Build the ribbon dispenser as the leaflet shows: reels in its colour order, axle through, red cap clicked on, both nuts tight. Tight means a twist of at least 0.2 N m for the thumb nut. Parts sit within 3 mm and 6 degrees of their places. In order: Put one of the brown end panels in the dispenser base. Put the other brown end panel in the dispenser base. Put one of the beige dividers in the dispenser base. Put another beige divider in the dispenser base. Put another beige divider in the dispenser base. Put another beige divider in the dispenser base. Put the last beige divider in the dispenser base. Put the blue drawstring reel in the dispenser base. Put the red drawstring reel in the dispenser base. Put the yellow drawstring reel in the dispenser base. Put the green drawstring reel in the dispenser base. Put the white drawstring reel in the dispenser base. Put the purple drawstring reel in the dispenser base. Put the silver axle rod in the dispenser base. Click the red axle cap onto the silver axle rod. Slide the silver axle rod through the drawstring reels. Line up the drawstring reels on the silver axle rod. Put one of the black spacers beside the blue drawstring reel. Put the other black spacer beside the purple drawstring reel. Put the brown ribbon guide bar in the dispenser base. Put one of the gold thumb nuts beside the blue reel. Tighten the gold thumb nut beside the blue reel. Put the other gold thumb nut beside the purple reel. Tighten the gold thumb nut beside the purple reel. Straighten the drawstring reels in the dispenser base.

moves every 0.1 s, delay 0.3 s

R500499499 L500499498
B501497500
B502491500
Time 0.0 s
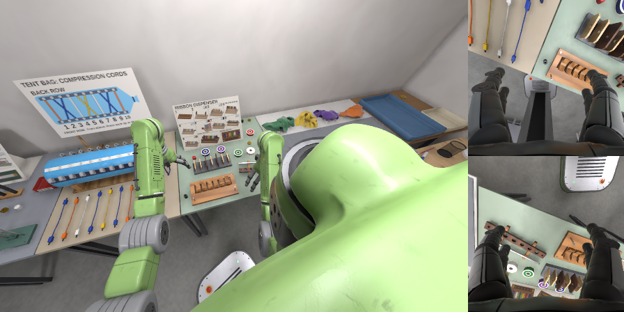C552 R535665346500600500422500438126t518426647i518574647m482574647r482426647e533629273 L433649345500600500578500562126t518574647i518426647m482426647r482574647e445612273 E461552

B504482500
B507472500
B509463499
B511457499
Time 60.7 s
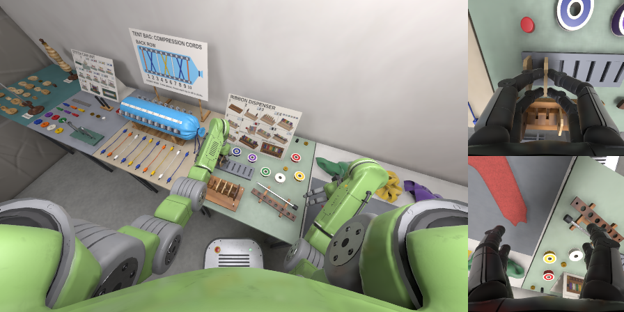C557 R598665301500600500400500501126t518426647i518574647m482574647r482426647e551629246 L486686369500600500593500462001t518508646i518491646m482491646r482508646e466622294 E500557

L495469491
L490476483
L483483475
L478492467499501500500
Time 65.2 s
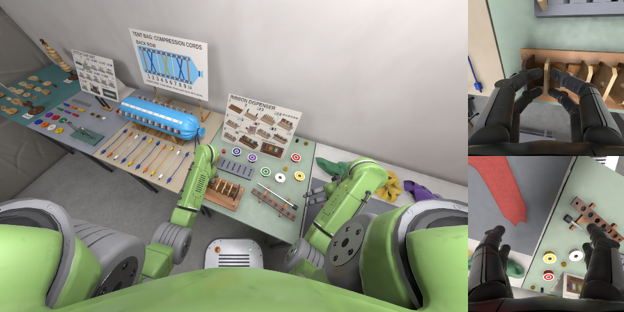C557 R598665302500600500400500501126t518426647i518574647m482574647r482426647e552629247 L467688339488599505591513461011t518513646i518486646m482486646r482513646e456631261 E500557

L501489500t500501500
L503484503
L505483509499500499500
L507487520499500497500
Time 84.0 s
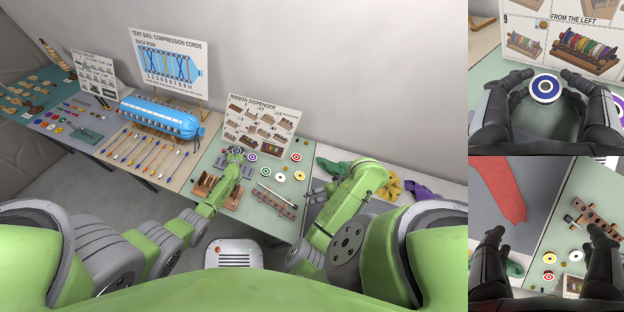C557 R598664302500600500400500501126t518426647i518574647m482574647r482426647e552629247 L507698390510545589599501489046t518532646i518470646m482464647r482535646e466640272 E500557

L500491499
L499488499m500502499r500498499
L499488498
L499487499m500503500r500497499
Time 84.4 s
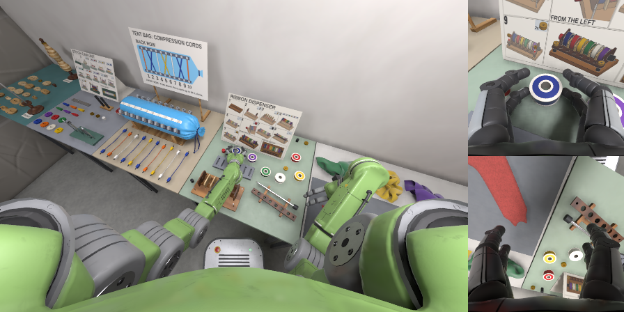C557 R598664302500600500400500501126t518426647i518574647m482574647r482426647e552629247 L507696390510545589599501489052t518534647i518466646m482465647r482535647e466640271 E500557

L499488499
L499491499
hold
hold
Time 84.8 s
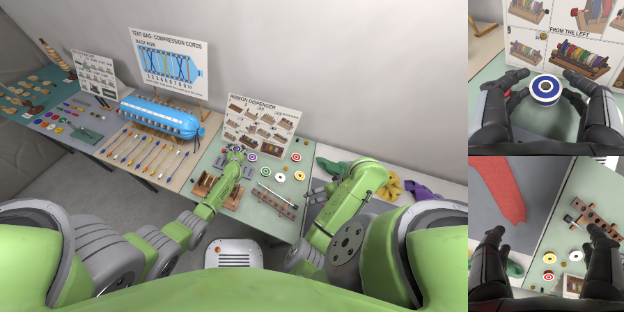C557 R598664302500600500400500501126t518426647i518574647m482574647r482426647e552629247 L507692390510545589599501489052t518534647i518466646m482465647r482535647e465640270 E500557

L499498500m500504500r500497500
L500490500497498500500
L499482499494495500500r500496500
L498478496491492499500
L495479493489490498500
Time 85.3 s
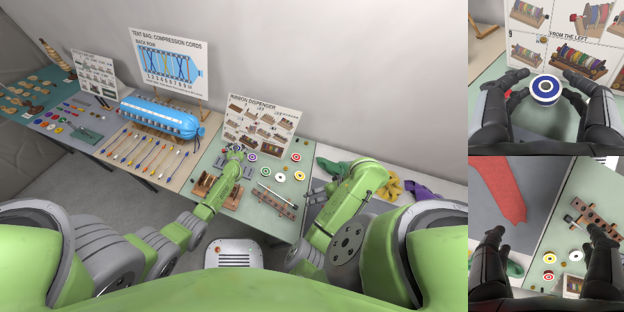C557 R598664302500600500400500501126t518426647i518574647m482574647r482426647e552629247 L507690390510545589599501489052t518534647i518466646m482465647r482535647e465640269 E500557

L491482490488489497500m500504499
L487487487488489497500
L484489485488488497500r500495499
L482491484488488496500
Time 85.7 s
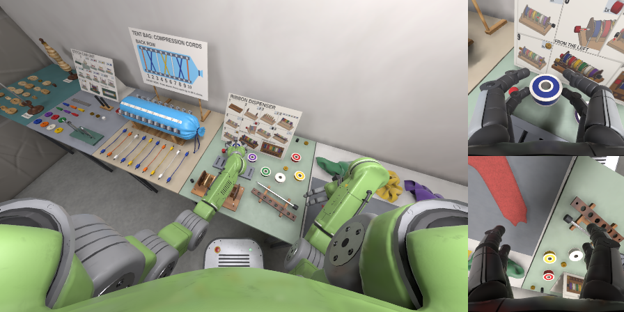C557 R598664302500600500400500501126t518426647i518574647m482574647r482426647e552629247 L506683388501556583600499499052t518534647i518466646m482466647r482535647e466638270 E500557

L483492485488488496500
L483492485488488496500
L483492485488488496500
L483492484488489496500
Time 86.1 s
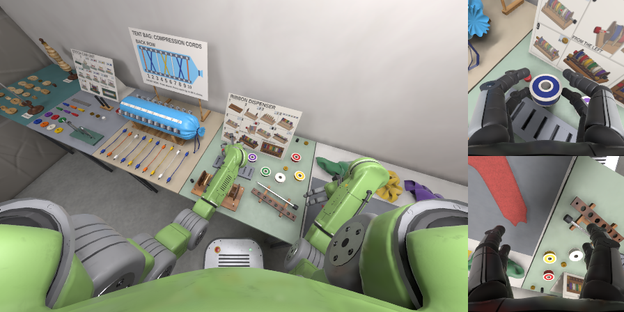C557 R598664302500600500400500501126t518426647i518574647m482574647r482426647e552629247 L498678381491571570598494518052t518534647i518466646m482465647r482534647e466636271 E500557

L484492484487488496500
L483493484487488497500m500505499
L483493484488488497500r500495499
L483493484488488496500
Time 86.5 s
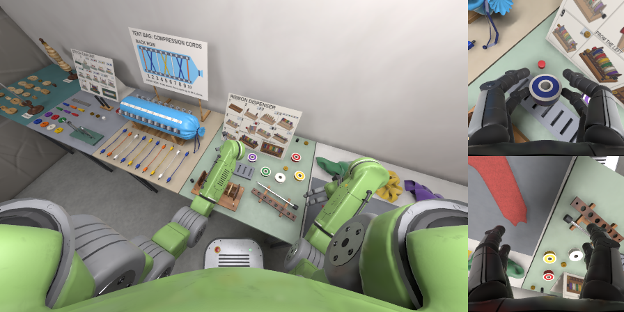C557 R598664302500600500400500501126t518426647i518574647m482574647r482426647e552629247 L492675374486583554593493535052t518534647i518466646m482465647r482534647e465633273 E500557

L482492485487488496500
L482492485487488496500
L482493485488489495500
L482496485489489494500
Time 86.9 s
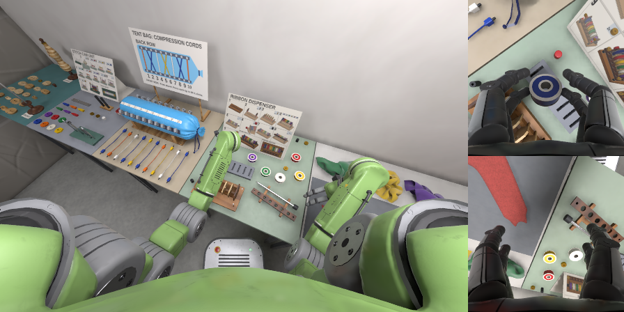C557 R598664302500600500400500501126t518426647i518574647m482574647r482426647e552629247 L485672367484592536586495551052t518534647i518466646m482465646r482534647e465630276 E500557

L483498485490489492500
L483500486491490490500
L483502486491490489500m500506499
L482504485491490489500
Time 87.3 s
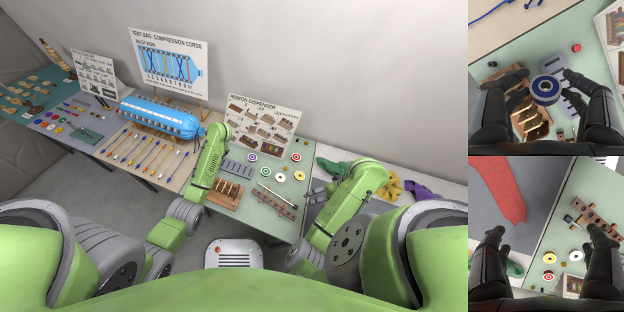C557 R598664302500600500400500501126t518426647i518574647m482574647r482426647e552629247 L478670361488598518576498565052t518534647i518466646m482465646r482534646e462628279 E500557

L482503485491490490500
L483502485492490490500m500506500
L484502485492490489500
L484503485491490489500
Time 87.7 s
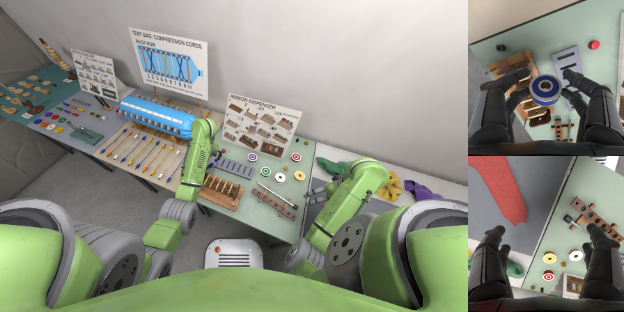C557 R598664302500600500400500501126t518426647i518574647m482574647r482426647e552629247 L472671355500600505567496574052t518534647i518466646m482466646r482534646e458627278 E500557

L484503485491491489500
L484503485492491489500
L485504486493492490500
L487506488493493492500m500506499
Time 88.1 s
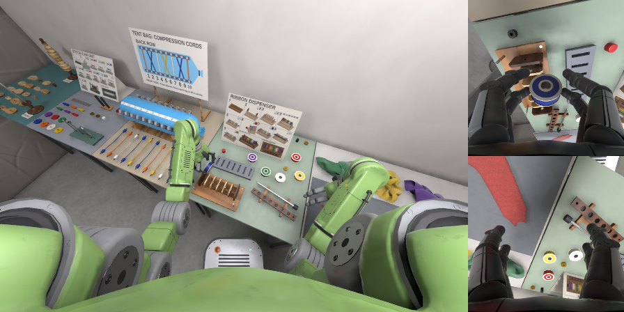C557 R599664302500600500400500501126t518426647i518574647m482574647r482426647e552629247 L465673348518598493552496585052t518534647i518466646m482466647r482534646e452627277 E500557

L491506492495495495500
L495505496498497498500r500494499
L498503498499499499500
hold
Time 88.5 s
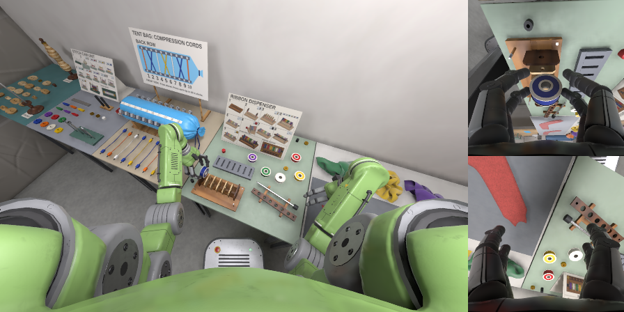C557 R599664302500600500400500501126t518426647i518574647m482574647r482426647e552629247 L460675343533593486542499591052t518534647i518466646m482466647r482534646e449627276 E500557

hold
L499505499m500506498
L499510500501500501500
L499513500
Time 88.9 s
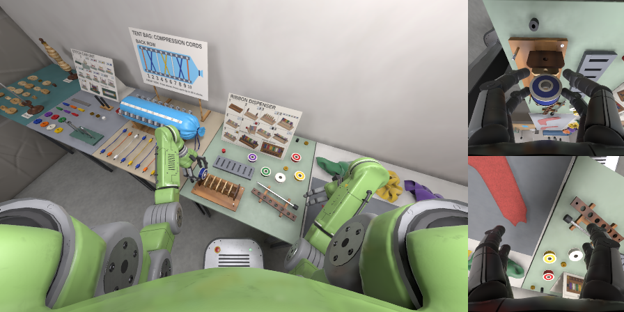C557 R599664302500600500400500501126t518426647i518574647m482574647r482426647e552629247 L459676342535593485540500591052t518534647i518466646m482466647r482534646e448628276 E500557

L500515499
L500516499r500494500
L500515499m500505499
L500514499
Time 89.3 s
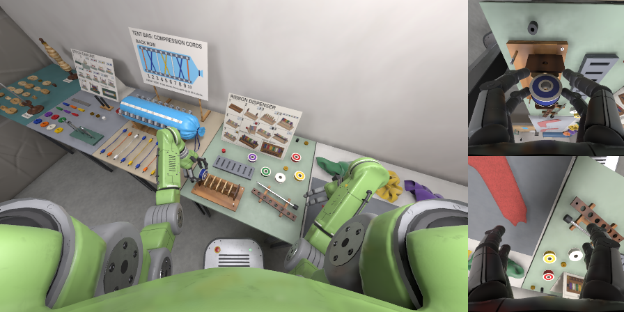C557 R599664302500600500400500501126t518426647i518574647m482574647r482426647e552629247 L459680342534593485540500591052t518534647i518466646m482466646r482534646e448630276 E500557

L500512499m500505500
L499509499
L499507498
L500505498r500494499
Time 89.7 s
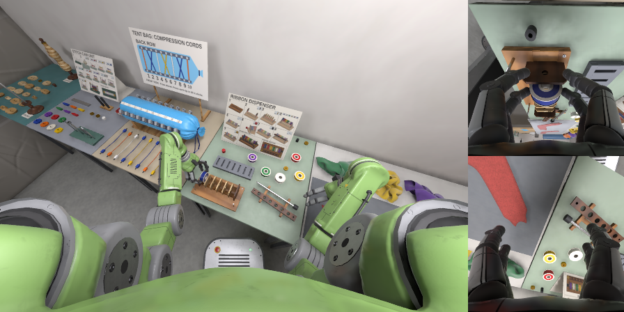C557 R599664302500600500400500501126t518426647i518574647m482574647r482426647e552629247 L459687342534593485541500591052t518534647i518466646m482466646r482534647e448632275 E500557

L500503498
Lr500494498
hold
Lm500506499
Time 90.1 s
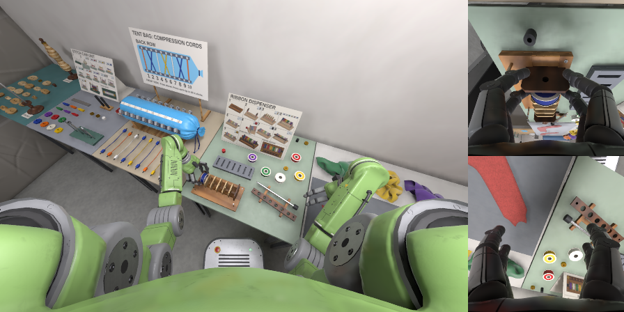C557 R599664302500600500400500501126t518426647i518574647m482574647r482426647e552629247 L459690342534593485540500591052t518534647i518466646m482466647r482534647e448633275 E500557

hold
L500500499
Lm500507499
L500501499
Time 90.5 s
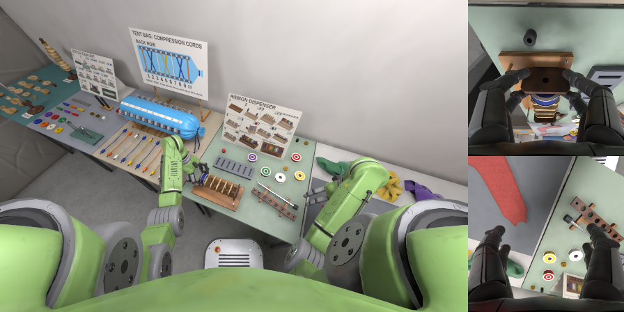C557 R599664302500600500400500501126t518426647i518574647m482574647r482426647e552629247 L459691342534593486540499591052t518534647i518466646m482465647r482534646e448633275 E500557

L500502499
L499502499r500494500
hold
hold
Lr500494499
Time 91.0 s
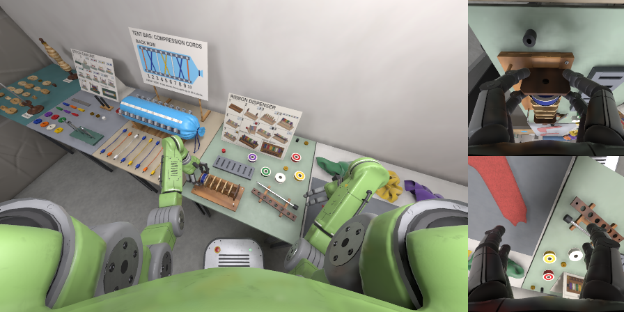C557 R599664302500600500400500501126t518426647i518574647m482574647r482426647e552629247 L459692342534593486540499591052t518534647i518466646m482466647r482534646e448633275 E500557

hold
Lt500503500i500497500m500504499r500497499
Lt500508500i500492500m500498500r500503500
Lm500496500r500505500
Li500494500m500495500r500505500
Lm500495500r500505500
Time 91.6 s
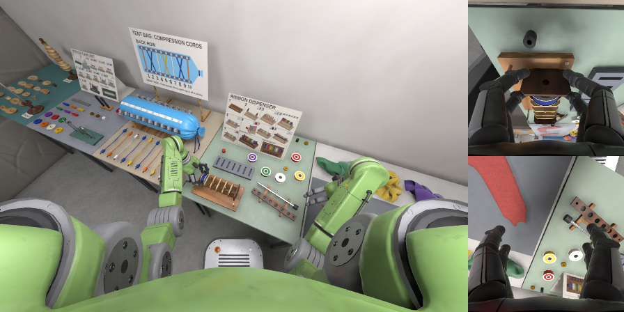C557 R599664302500600500400500501126t518426647i518574647m482574647r482426647e552629247 L458692342534593486540499591057t518537647i518464646m482466646r482535647e448633275 E500557

Lm500495500r500504500
hold
hold
hold
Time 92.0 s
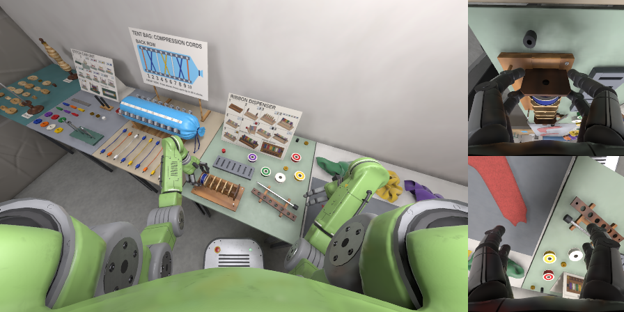C557 R599664302500600500400500501126t518426647i518574647m482574647r482426647e552629247 L458692342534593486540499591068t518542647i518458646m482461647r482540647e448633275 E500557

L500495499
L500489499
L500483499
L500480499
L500478500
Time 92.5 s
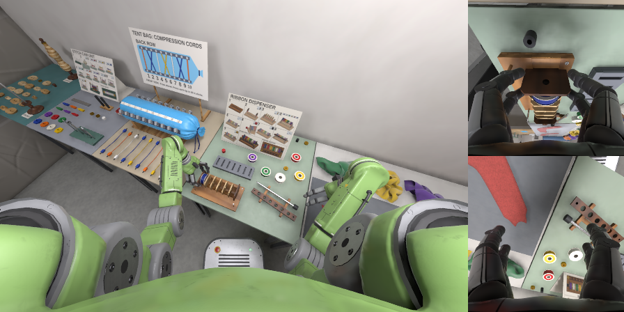C557 R599664302500600500400500501126t518426647i518574647m482574647r482426647e552629247 L458690342534593486540499591068t518542647i518458646m482458647r482542647e448633275 E500557

L500477501500501501500t500502500i500498500m500498500r500502500
L498479505501503502500
L495481510502505503500t500502500i500497500m500498500r500503500
L491484516504508505500t500504500i500496500m500496500r500505500
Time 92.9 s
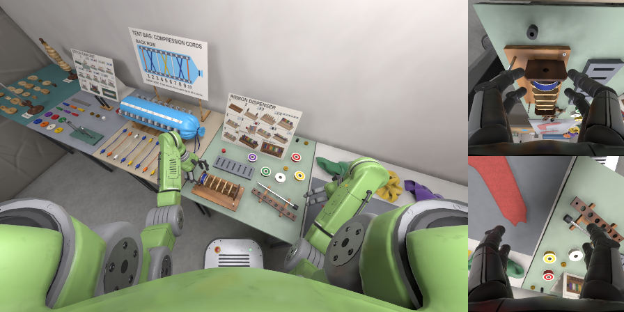C557 R599664302500600500400500501126t518426647i518574647m482574647r482426647e552629247 L458682342534593486540499591068t518542647i518458646m482458647r482542647e448630275 E500557

L489487521506510507500t500502500i500497500m500497500r500503500
L488488522506511509500t500507500i500494500m500493500r500506500
L488487522507511509500t500502500i500498500m500497500r500502500
L488487522507511509500t500507500i500493500m500493500r500507500
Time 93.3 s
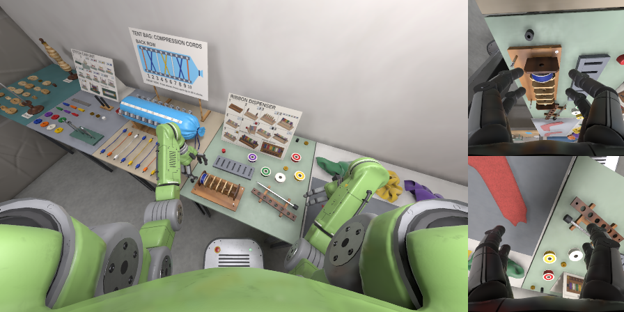C557 R599664302500600500400500501126t518426647i518574647m482574647r482426647e552629247 L455674348527596488549498587075t518545647i518455646m482455647r482545647e448625281 E500557

L488489522507511509500t500502500i500498500m500498500r500502500
L487489523507512509500t500507500i500492500m500493500r500507500
L487489523507512508500t500501500i500498500m500499500r500501500
L488489522507511508500t500506500i500494500m500494500r500506500
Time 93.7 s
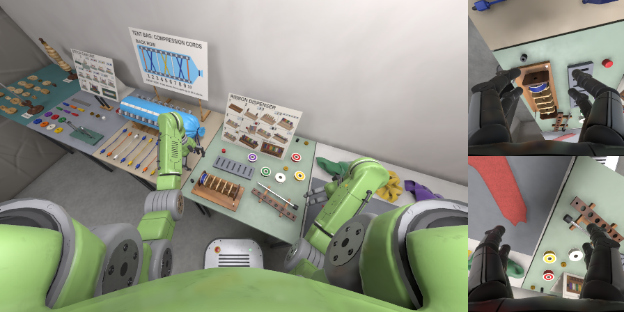C557 R599664302500600500400500501126t518426647i518574647m482574647r482426647e552629247 L450669358512599494563497578085t518551647i518450647m482449647r482550647e449621287 E500557

L489490521507510508500t500501500i500499500m500499500r500501500
L491492516506508506500t500506500i500494500m500493500r500507500
L493495510504506504500t500507500i500493500m500493500r500508500
L496496505i500493500
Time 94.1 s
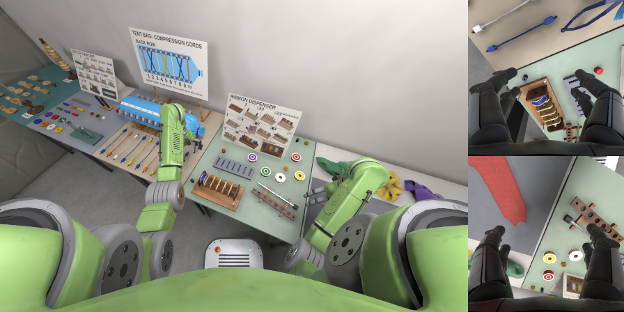C557 R599664302500600500400500501126t518426647i518574647m482574647r482426647e552629247 L444665369500600502576499565095t518556647i518445647m482445647r482555647e449619292 E500557

hold
L500499499501500501500
hold
L500500499500500500500
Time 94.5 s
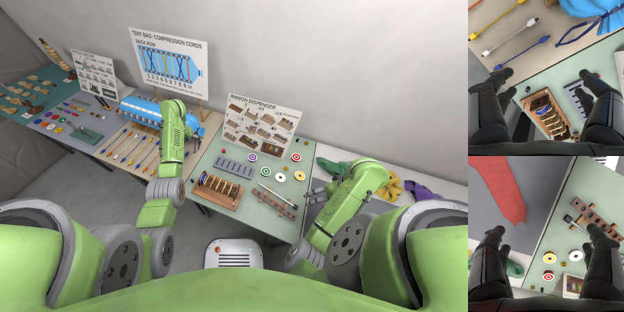C557 R599664301500600500400500501126t518426647i518574647m482574647r482426647e552629247 L442663373495600507580500560109t518563647i518438647m482438647r482562647e449618294 E500557

hold
hold
R501500499
R503501497499500498500
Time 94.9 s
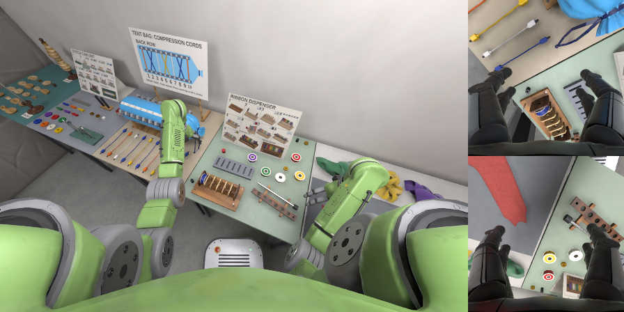C557 R599664302500600500400500501126t518426647i518574647m482574647r482426647e552629247 L442663373495600507580500560110t518563647i518437647m482438647r482563647e450618293 E500557

R507502496497499496500
R510503495495499494500
R514504494494498492500e501498502
R518504492493498490500
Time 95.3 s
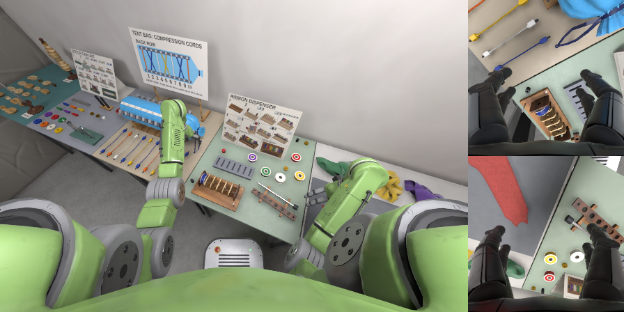C557 R600665301503600498400503500126t518426647i518574647m482574647r482426647e552629247 L442663373495600507580500560110t518563647i518437647m482438647r482563647e450618293 E500557

R521503492492497488500
R525502493491496486500e502501503 Le500501501
R529500494490496483500
R531497496490495481500
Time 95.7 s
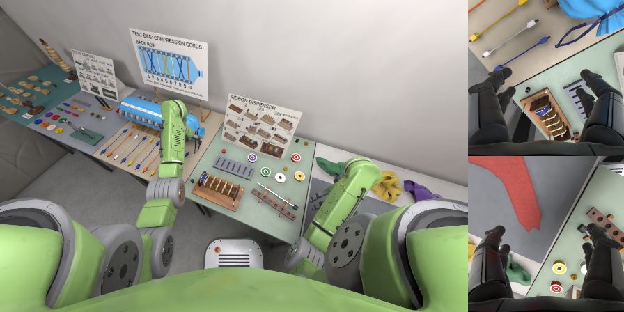C557 R608667298517598487401516496126t518426647i518574647m482574647r482426647e553630248 L442664373495600507580500560110t518563647i518437647m482438647r482563647e450618293 E500557

R533494500490492479500
R535489504489490477500
R535484510489489475500
R534480518490487474500
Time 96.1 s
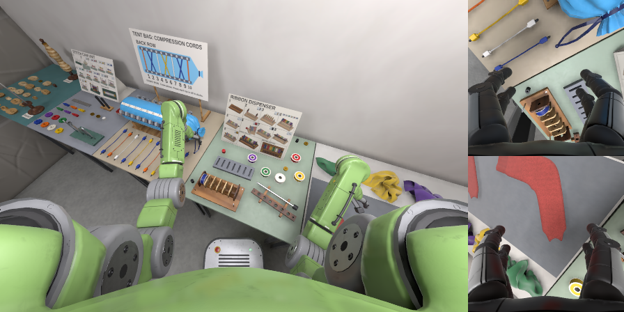C557 R622666296543587476410540483126t518426647i518574647m482574647r482426647e554632249 L442664373495600507580500560110t518563647i518437647m482438647r482563647e450619293 E500557

R531476527491484472500
R526472537492480472500
R518470547493477472500
R509470557494474472500
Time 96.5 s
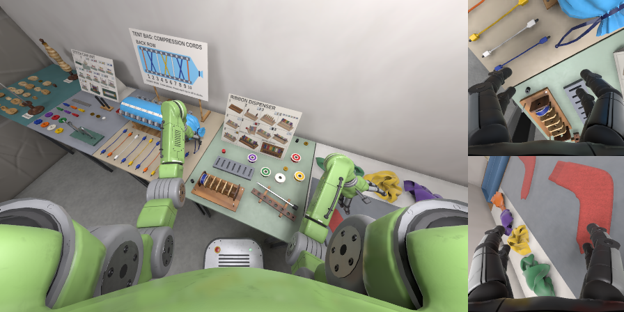C557 R638658304576560475435565460126t518426647i518574647m482574647r482426647e555635252 L442664373495600507580500560110t518563647i518437647m482438647r482563647e450619293 E500557

R499473565495471474500
R490479567498470478500
R485489563502470484500
R480498559505469490500
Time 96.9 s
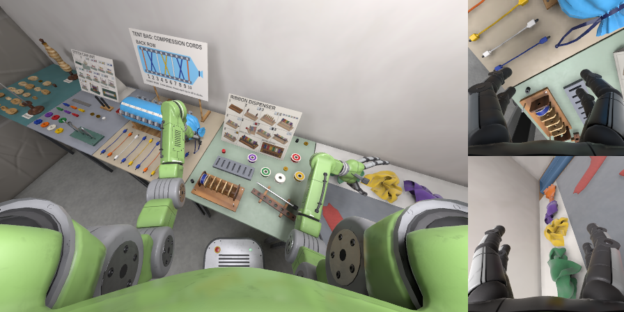C557 R644646324596528498476576439126t518426647i518574647m482574647r482426647e555636254 L442664373495600507580500560110t518563647i518437647m482438647r482563647e450619293 E500557

R474504557506468494500
R466509554506467498500
R459514550505467501500
R451519546504466504500
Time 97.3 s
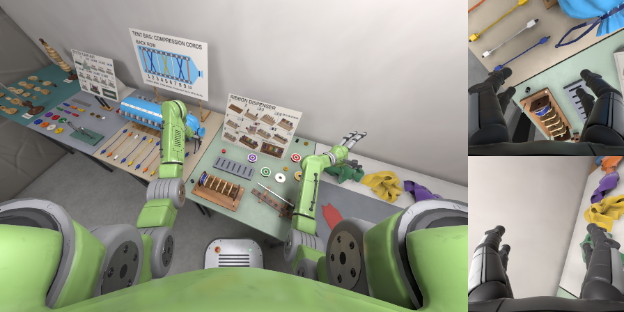C557 R636642356589507545523579443126t518426647i518574647m482574647r482426647e554639255 L442664373495600507580500560110t518563647i518437647m482438647r482563647e450619293 E500557

R445523540502466506500
R444524532500467506500
R453519525497468501500
R471511518494472491500e507477511
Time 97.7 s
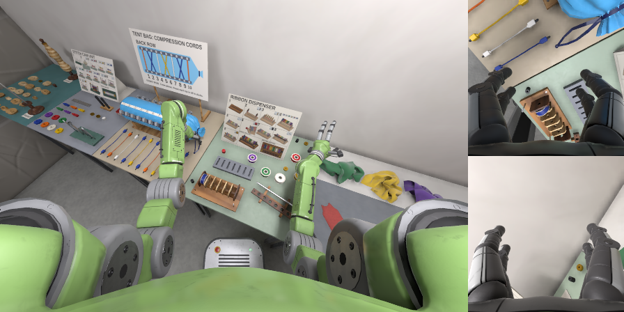C557 R615650378559507581542583463126t518426647i518574647m482574647r482426647e554640254 L442664373495600507580500560110t518563647i518437647m482438647r482563647e450619293 E500557

R485504513493475482500
R490508511490473476500
R497510505491476477500
R499507500494479478500
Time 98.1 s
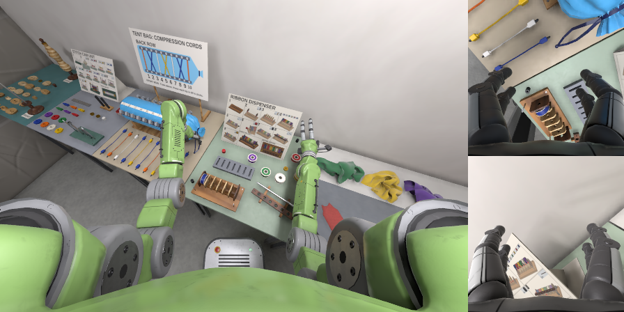C557 R600654388524508597563575478126t518426647i518574647m482574647r482426647e556633257 L442664373495600507580500560110t518563647i518437647m482438647r482563647e450619293 E500557

R500507495494480479500
R500508491494480480500
R501509488495481481500
R502510487496482483500
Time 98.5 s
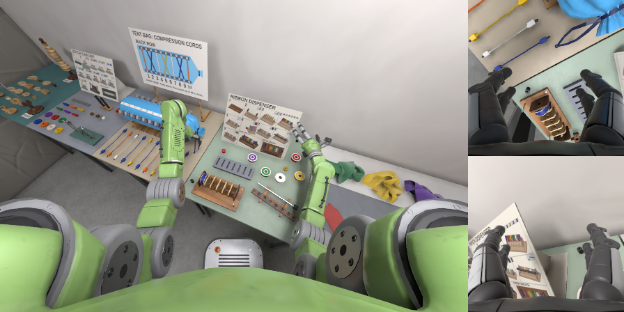C557 R598658389499515599586551493126t518426647i518574647m482574647r482426647e559634261 L442664373495600507580500560110t518563647i518437647m482438647r482563647e449619293 E500557

R503511486496484485500
R504510484496485486500
R505510483496486487500
R505509484497487488500e511501505
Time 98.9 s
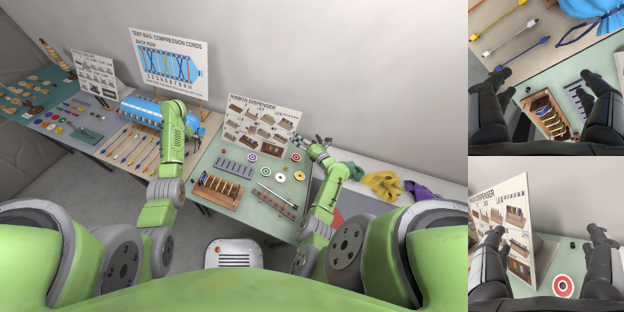C557 R598664383476527593596523517126t518426647i518574647m482574647r482426647e566633265 L442664373495600507580500560110t518563647i518437647m482438647r482563647e450619293 E500557

R504507485498488490500
R504506486498490492500
R504505487498492493500
R503505489498494494500
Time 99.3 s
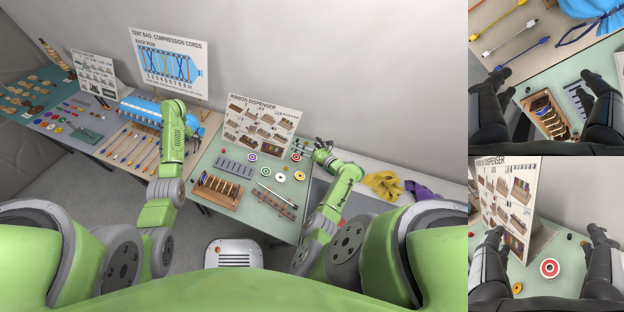C557 R600668376464536586593507535126t518426647i518574647m482574647r482426647e570632266 L442663373495600507580500560110t518563647i518437647m482438647r482563647e449618293 E500557

R502503492498495496500
R501501494499497498500
hold
hold
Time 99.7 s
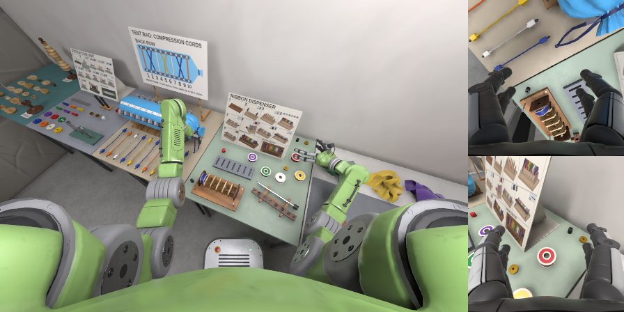C557 R601670372460542581590501544126t518426647i518574647m482574647r482426647e572631267 L442663373495600507580500560110t518563647i518437647m482438647r482563647e449618293 E500557

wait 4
R499498498
hold
hold
hold
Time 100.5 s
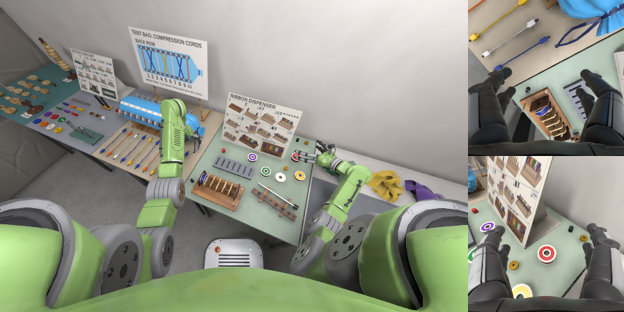C557 R601670371459542581589500545126t518426647i518574647m482574647r482426647e573631267 L442663373495600507580500560110t518563647i518437647m482438647r482563647e449618293 E500557

R498504501t500502500i500499500m500499500r500501500
R497510503t500508503i500489504m500489504r500511504
R496515505t500502500i500498500m500498500r500502500
R496517506t500505499i500494499m500494499r500506499
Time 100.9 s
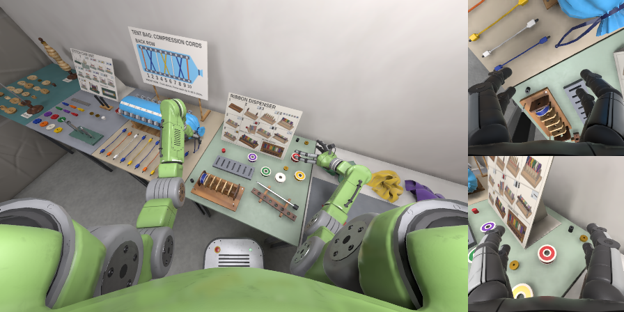C557 R601671371459542581589500545126t518426647i518574647m482574647r482426647e572631267 L442663373495600507580500560110t518563647i518437647m482438647r482563647e449618293 E500557

R495519507500500499500t500508498i500493498m500493498r500507498
R495520507t500509499i500491499m500491499r500509499
R495520507t500509500i500490500m500490500r500510500
R496519506t500507500i500489500m500489500r500511500
